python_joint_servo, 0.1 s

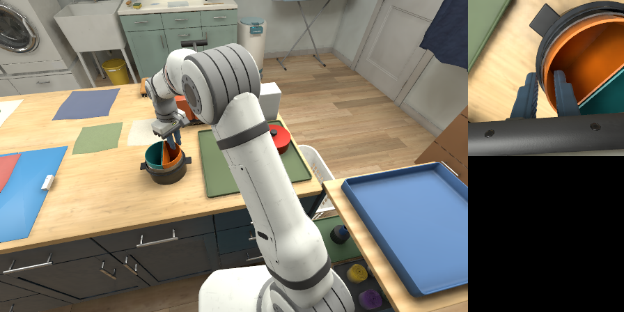R joints -30 37 85 0 58 -20, 586 300 94, 0 0 -100, -76 65 0, 18. Torso joints 455. Camera 3 142 645, 67 -7 -74, -10 -100 0
arm.servo_j([-0.518, 0.647, 1.481, 0.005, 1.012, -0.345])
arm.gripper.move(0.018)
torso.move(0.455)

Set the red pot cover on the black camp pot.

arm.servo_j([-0.518, 0.641, 1.477, 0.005, 1.022, -0.345])
